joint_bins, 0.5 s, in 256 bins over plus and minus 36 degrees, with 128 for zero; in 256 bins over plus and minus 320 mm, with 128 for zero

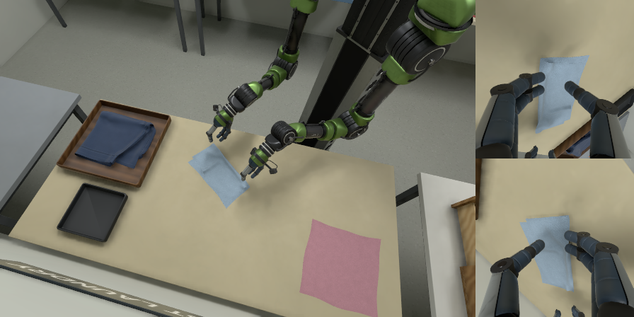R joints -17 -1 112 -21 -50 -156, 586 -117 82, 41 1 -91, -91 4 -40, 30, tips 0 -24 145, 12 23 147, -12 23 147. L joints -18 -1 112 -24 -50 -153, 583 112 83, 41 0 -91, 91 7 41, 30, tips 0 24 145, 12 -23 146, -12 -23 147. Torso joints 607. Base. Camera 889 399 1016, -30 -36 -88, -80 60 3

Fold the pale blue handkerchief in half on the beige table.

132 139 117 134 128 121 62 128 128 128 128 128 128 128 128 128 130 139 116 131 126 124 61 128 128 128 128 128 128 128 128 128 128 128 128 128
